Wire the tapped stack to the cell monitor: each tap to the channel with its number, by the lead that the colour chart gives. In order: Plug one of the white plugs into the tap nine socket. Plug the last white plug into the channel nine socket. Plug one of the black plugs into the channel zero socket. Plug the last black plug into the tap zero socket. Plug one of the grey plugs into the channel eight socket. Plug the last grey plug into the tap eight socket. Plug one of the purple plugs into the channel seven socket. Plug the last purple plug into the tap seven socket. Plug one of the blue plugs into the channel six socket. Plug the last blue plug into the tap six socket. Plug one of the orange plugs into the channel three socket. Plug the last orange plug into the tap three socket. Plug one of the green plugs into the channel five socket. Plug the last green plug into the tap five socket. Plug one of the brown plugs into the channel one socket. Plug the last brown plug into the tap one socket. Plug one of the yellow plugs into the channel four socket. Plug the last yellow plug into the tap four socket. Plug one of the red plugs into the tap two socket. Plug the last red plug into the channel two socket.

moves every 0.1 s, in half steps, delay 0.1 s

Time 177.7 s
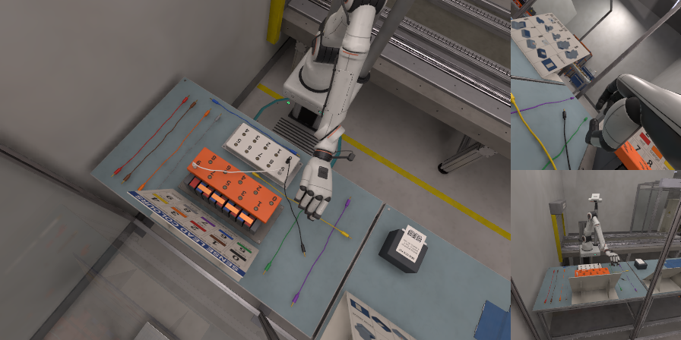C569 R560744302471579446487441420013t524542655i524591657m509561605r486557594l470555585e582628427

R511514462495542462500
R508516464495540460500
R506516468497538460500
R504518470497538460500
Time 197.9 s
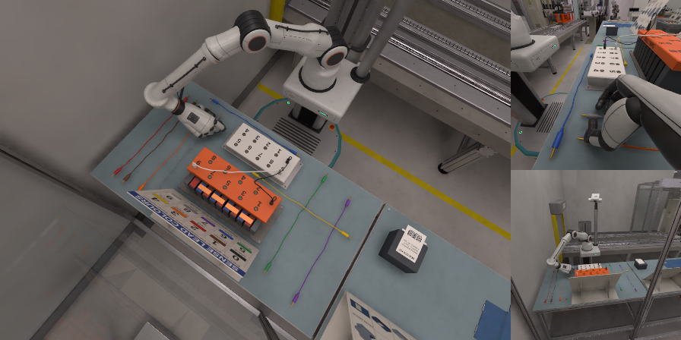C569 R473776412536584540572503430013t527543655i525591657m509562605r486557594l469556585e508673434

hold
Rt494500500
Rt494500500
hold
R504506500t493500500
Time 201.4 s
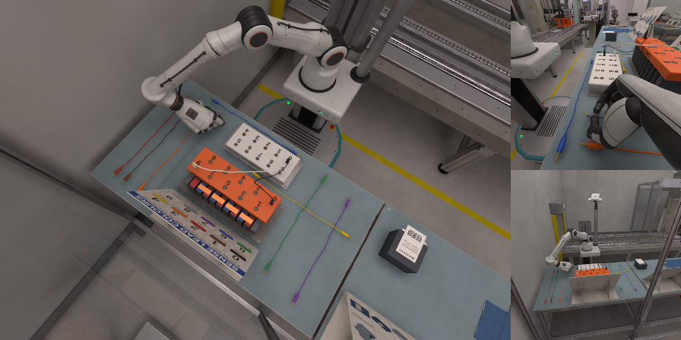C569 R474769412538584539571500430000t525551655i526578657m510563593r486560583l469558575e510670435

hold
hold
R502496502
R502492502
R502488502498500502500
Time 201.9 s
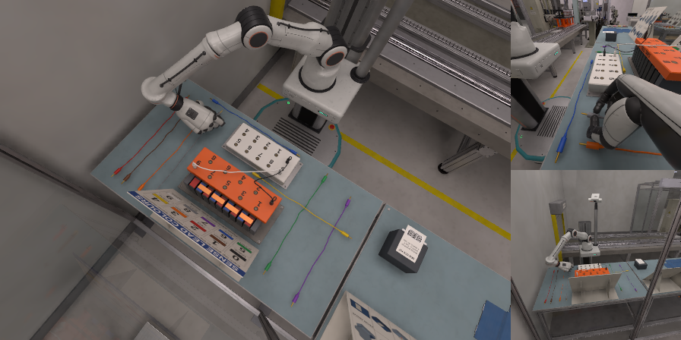C569 R474768412538584539571500430000t525551655i526578657m510562594r486560584l469557576e510670435

R502482502494500502500
R502476504482496504500
R502470506468494506500t501504498r500499501
R504462510452492507500r500499500
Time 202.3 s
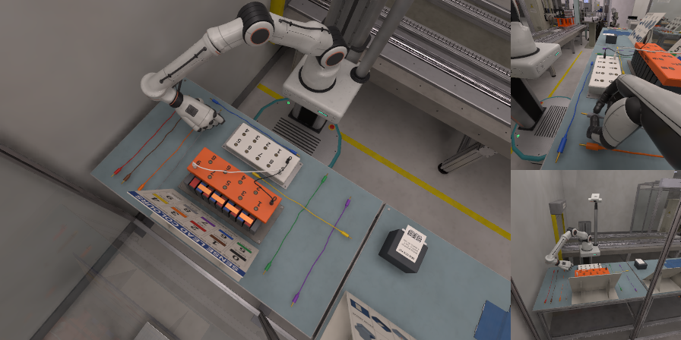C569 R473765412536587534572497431000t525551655i526578657m510562594r486560584l469557576e511666437

R504460514442492511500t501505497i500496498m500501498r500501498l500501499
R504456514438492517500t501506497i500495498m500501497r500501497l500501498
R504452514438492521500m500501497r500501497l500501498
R504450512440494525500t501507497i501494497m500501497r499501497l500501498
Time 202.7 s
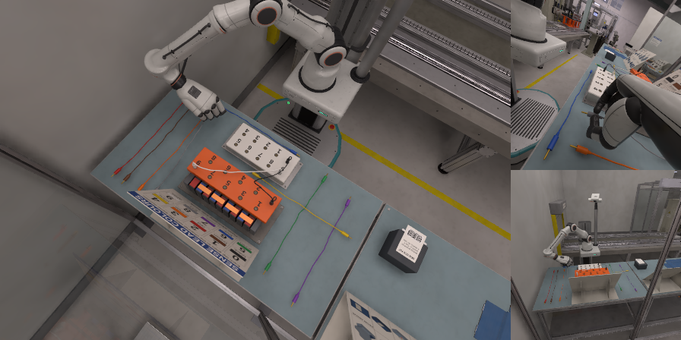C569 R473757413525597499578479441000t526551655i526578657m510563592r486560582l469558575e517654446

R502448512442496529500
R502446512444496533500
R500444510445496539500
R498444504449496543500
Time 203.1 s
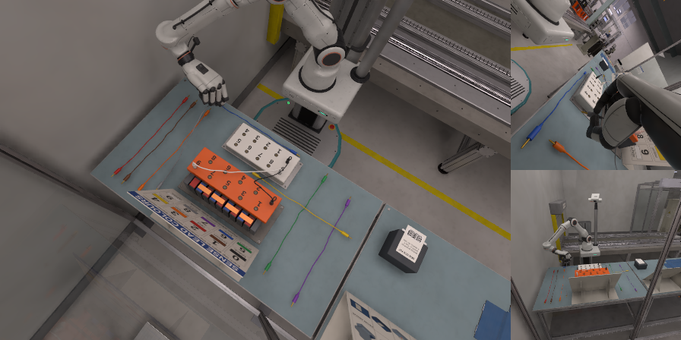C569 R472746413504590457586476456000t526551655i526578657m510564589r485561580l468559573e528643456

R496444498453496547500
R492444492457496549500
R486444486459494553500
R478448478465492552500
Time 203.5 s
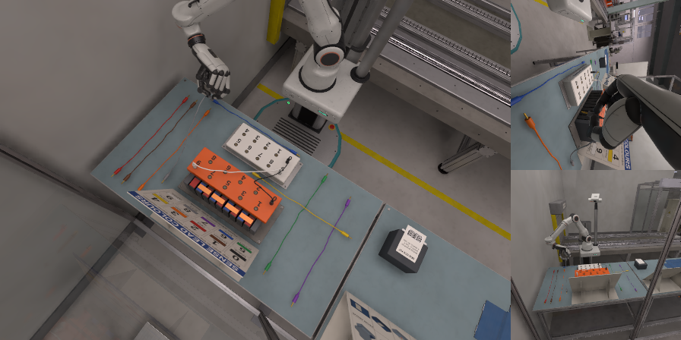C569 R469732411476566429593494464000t526551655i526578657m510564589r485561580l468559573e540634461

R472450468471490550500
R463452456481488542500
R457454447490488534500
R447458437494486526500
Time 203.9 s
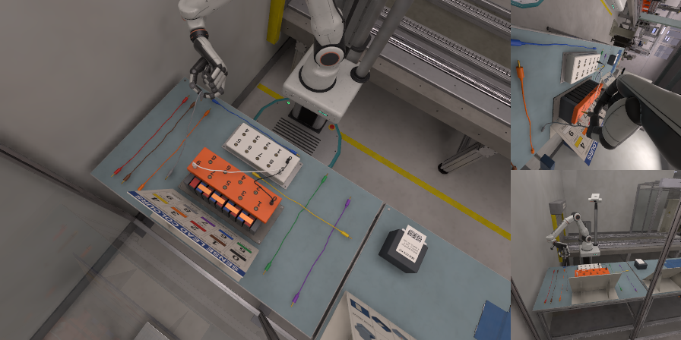C569 R462720404463538415593522469000t526551655i526578657m510564589r485561580l468559573e545632461

R441460427496484522500
R435462417498484522500
R433462411498484524500
R433464407498484524500
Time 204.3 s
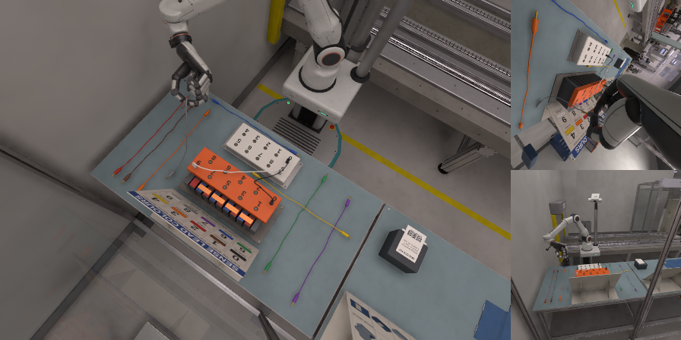C569 R449711388467529410590538480000t526551655i526578657m510564589r485561580l468559573e537636456

R433462405496486524500
R435456403494488526500
R441452407492490528500
R449444415492492528500
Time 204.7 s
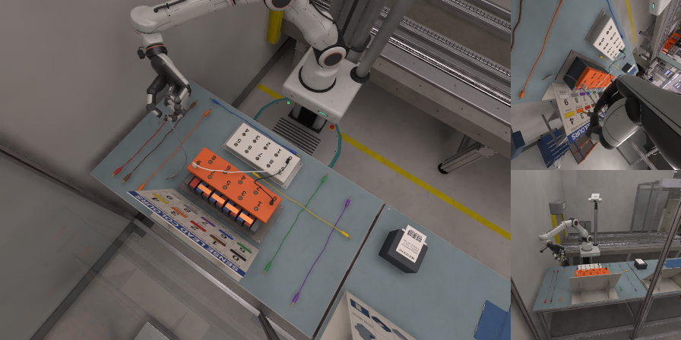C569 R434702367475522406584553490000t526551655i526578657m510564589r485561580l468559573e525646448

R455436421492494530500
R467424432490496528500
R479412438488496528500
R491402450488498526500
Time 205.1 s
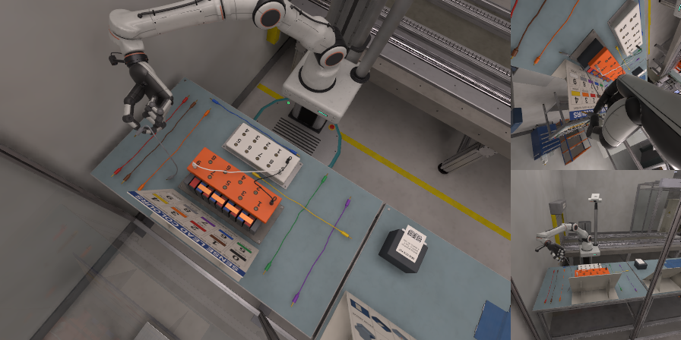C569 R424686348479511403571570492000t526551655i526578657m510564589r485561580l468559573e517657440

R501394458488498524500
R512388468488500522500
R524382472488500520500
R538382475488500518500
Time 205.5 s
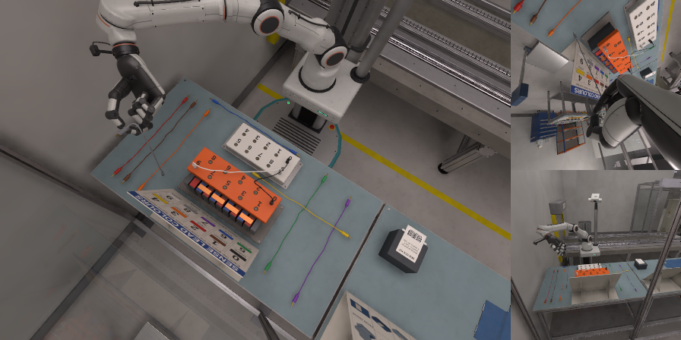C569 R424666340480501402559580489000t526551655i526578657m510564589r485561580l468559573e518657437

R546384477488498516500t501506497i501495497r500501499
R556388477490496514500t500504498i500497498
R564394475492494514500t500503499m500499502r500500501l501499501
R574404469492492514500m500499503r500499503l501499502
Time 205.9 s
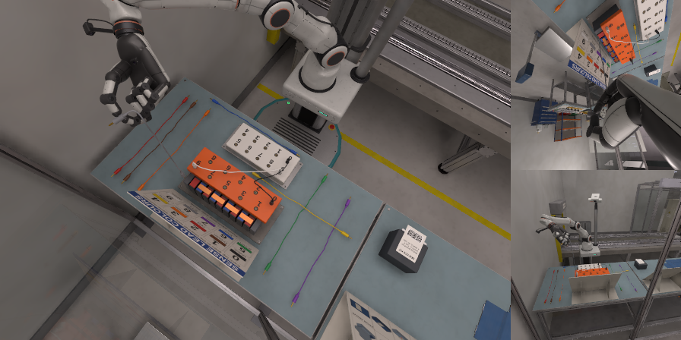C569 R434641334483491402550585483000t526551655i526579657m510564589r485561579l468559573e524650437

R584412463492490512500m500499504l501499503
R591430459496488510500r500499502
R599442451498484510500
R607458443498480508500m499500501r500499501
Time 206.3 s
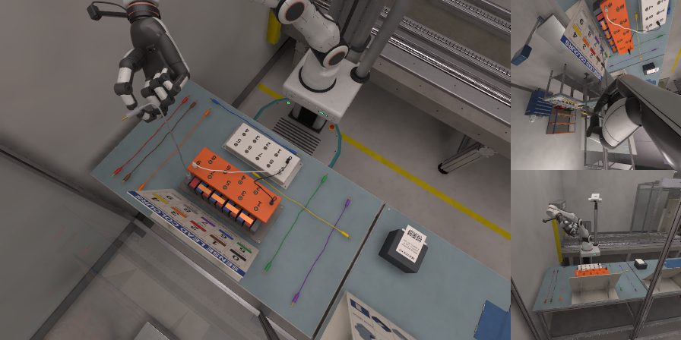C569 R451622326490485402543589483000t526551655i526579657m510563593r486560583l469558575e533643435

R609472439500478506500t501504498
R613484437502478506500
R619496434502476504500r500501499
R621510434504474500500r500501500
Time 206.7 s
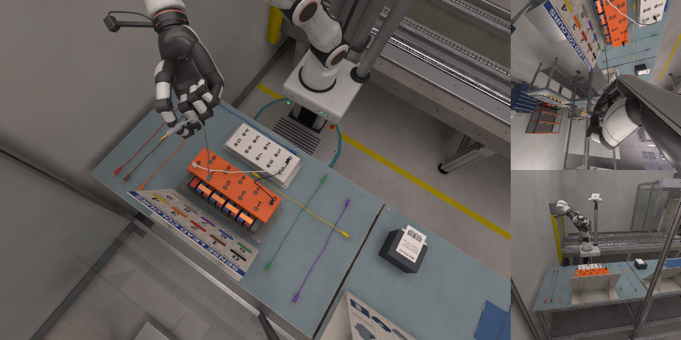C569 R478616310507486401540591490000t526551655i526579657m509563594r486559584l469558576e542639429

R621522432506474498500i501496498m500500499r500500499
R619534434506474498500t501505498m500500498r500500499l501500499
R623544436508474496500i501495498m500501497r500501497l501501498
R621556440510474494500t501506497m500501497l500501498
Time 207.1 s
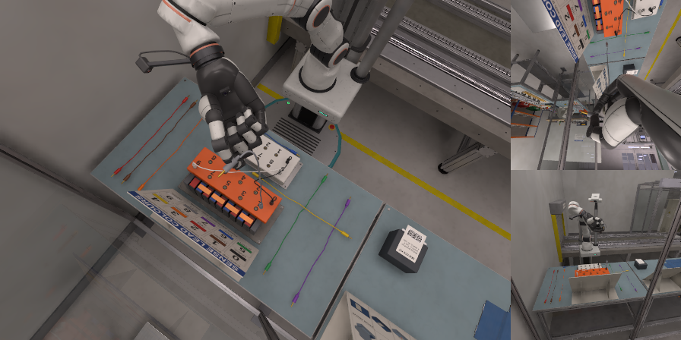C569 R502620297523489403542591499000t526551655i526579657m509563593r486559583l469558575e546639424

R617566444512476492500i501494497r500501498l500501498
R611576449514476490500r500501498
R607582455516478490500m500500499
R600586463516480490500
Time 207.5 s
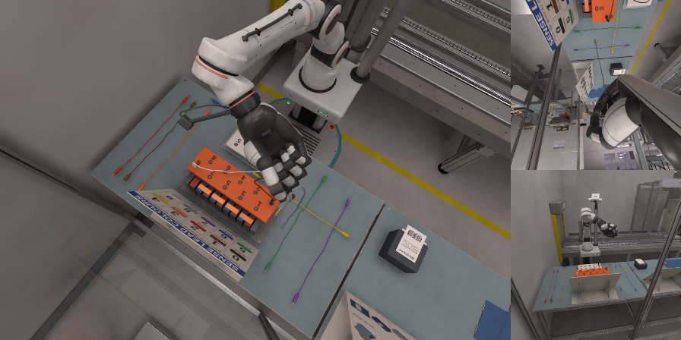C569 R528634283539495408546588514000t526552655i526579657m509564590r486561580l469559573e552640417

R592584471516482490500
R554554487512488494500
R516516500
hold
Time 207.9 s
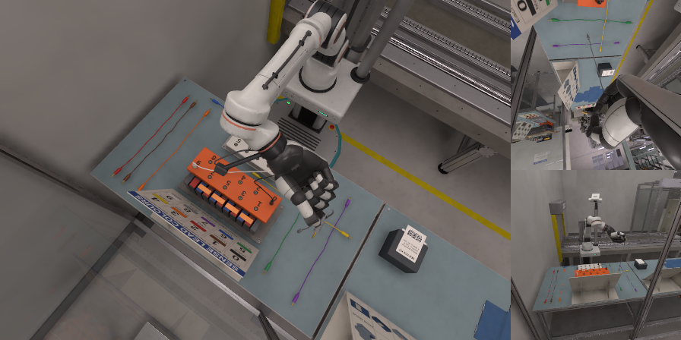C569 R547651276549501413549583528000t526552655i526579657m509564589r486561580l469559573e555642411

Rt501505498i501496498
R498500502t500503499i500497499m500500501r499500501l501500501
Rm500499503r500499502l501499502
Rm500499504r500499503l501499503
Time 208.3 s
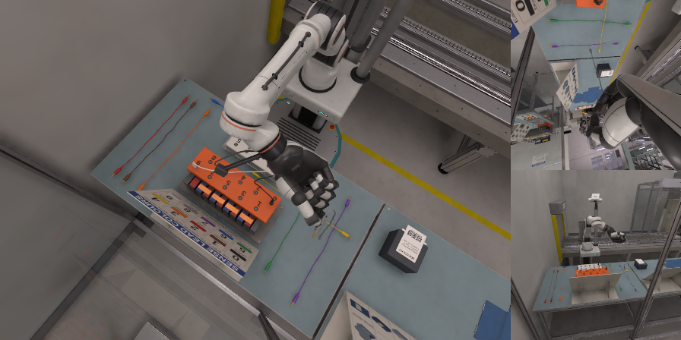C569 R547651277550502413548583529000t526552655i526579657m509564589r486561580l469559573e555643411

R496498504t500503498m500499504r500499503
hold
hold
hold
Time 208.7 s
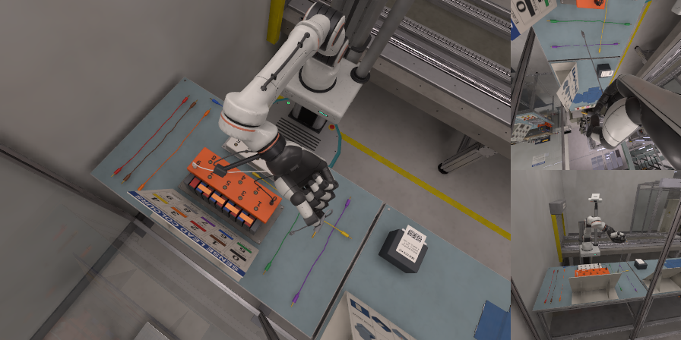C569 R546651277550502413548582529000t526551655i526579657m509562594r486560584l469558576e555643411

hold
R532538498506496494500
R564576495514490490500
R572592497520490490500i501496498l501499501
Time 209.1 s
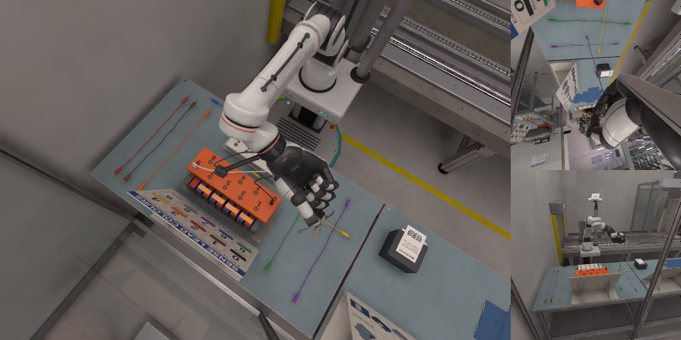C569 R548654277551502414549581531000t525551655i526579657m509562594r486560584l469558576e555643410

R558586511520492490500t501504498m500501499r500500499l501500500
R544582527520494490500t501505498i501495498m500501498r500501498l500501498
R530574536522496490500i501495497m500501497r500501497
R517568550522498490500t501506497i501494497m500501497r499501497l500501498
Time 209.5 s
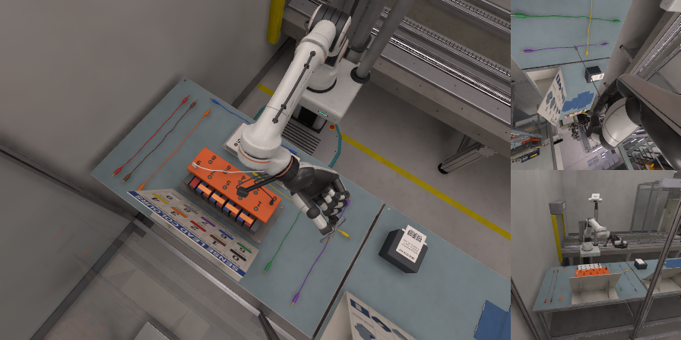C569 R562676278556511418554570546000t526551655i526578657m509563592r486560582l469559575e559642410

R507562562522502490500l500500498
R493554572522506490500t501507497r500501498
R483548580520508488500m500500499
R473546586520510488500
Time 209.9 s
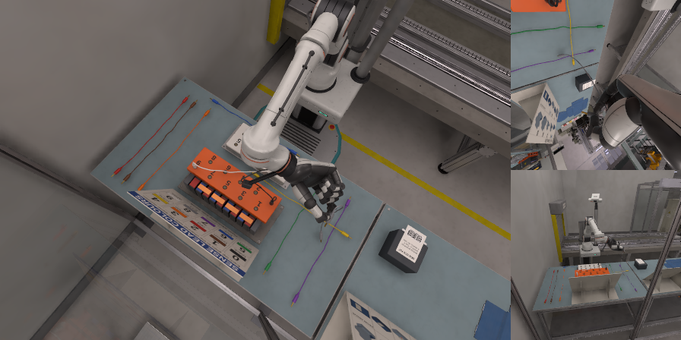C569 R564689289555518418560559554000t526551655i526578657m509564590r485561580l469559573e560638415

R469542588520510490500
R463540592518512490500
R459540593518516490500
R457538589518516490500
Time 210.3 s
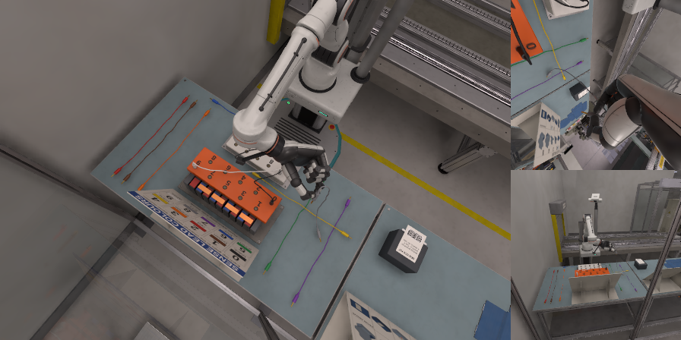C569 R557699308549524416570547554000t526551655i526578657m509564589r486561580l469559572e561632425

R457538585516516490500
R459540577514518488500
R461542571514518488500
R463544566514516488500
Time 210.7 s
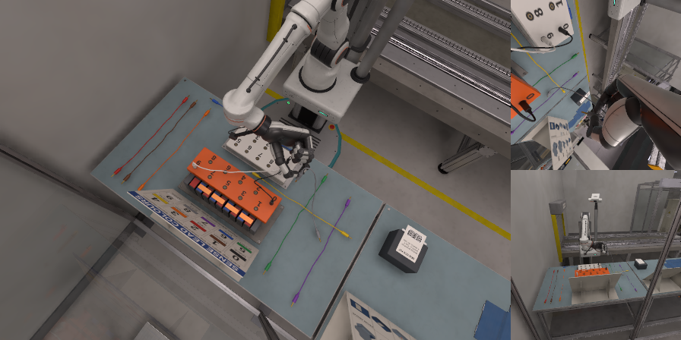C569 R547708326539530413581534548000t526551655i526578657m509564589r486561580l469559572e561629434

R465546560514514490500
R469546552512514490500
R471546546512514488500
R473546542510512488500
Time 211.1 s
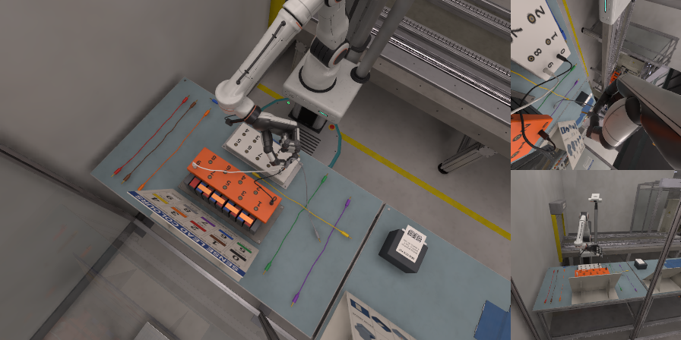C569 R540719338532535412588523541000t526551655i526578657m509564589r486561580l469559572e558629437

R476546536510510488500
R478544532510510490500
R482542526510510490500
R486540522508508492500
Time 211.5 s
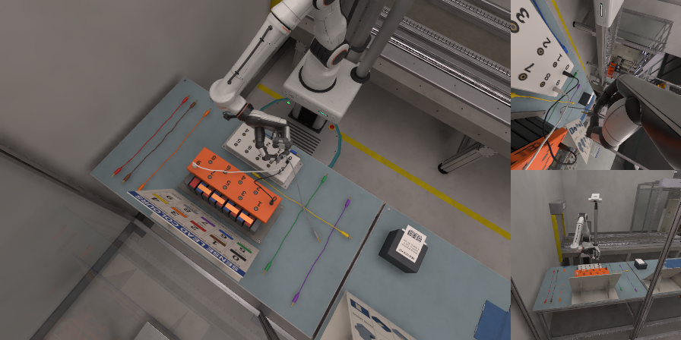C569 R534729346528538412593511535000t526551655i526578657m509564589r486561580l469559572e552632436

R486536518506506492500
R488532516506506492500
R490530514506504494500t501505498i501496498l501501500
R494528512506504494500i501495497
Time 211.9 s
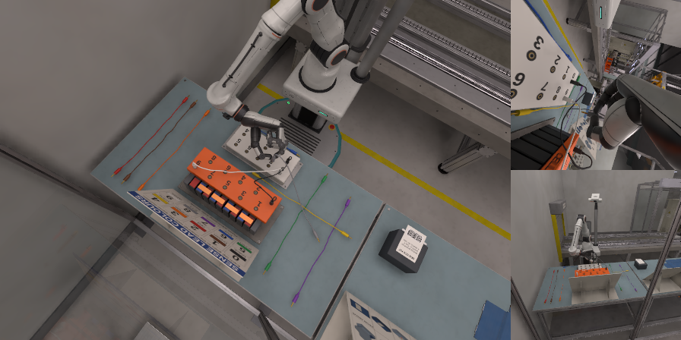C569 R530737350526540412595503530000t526551655i526578657m509564589r486561580l469559572e546635435

R494524508504504496500
R496518506504502496500t500503498i500497498m500500501r500499501l501499501
R498514506m500499503r500499503l501499503
R498512504502502498500m500499504r500499503l501499503
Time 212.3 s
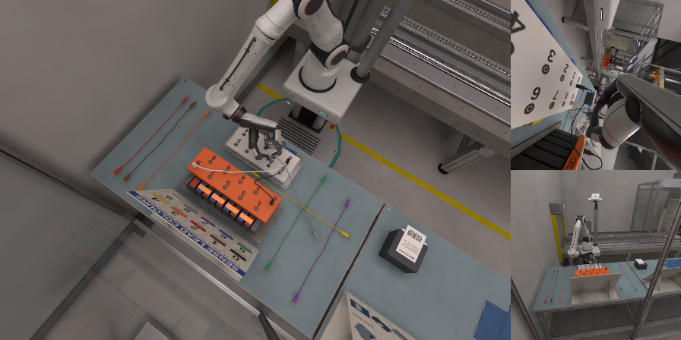C569 R529744352526542413596498528000t526551655i526578657m509564590r486561580l469559573e541638433

R500510504502502498500m500499504r500499503l501499503
R500506502
R500504502
hold
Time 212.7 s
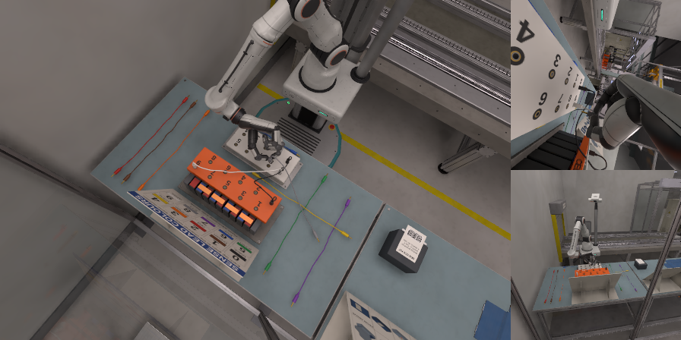C569 R529746353526543413596496527000t526551655i526578657m509562594r486560584l470558576e540639433

hold
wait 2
R502498500
R504498500
hold
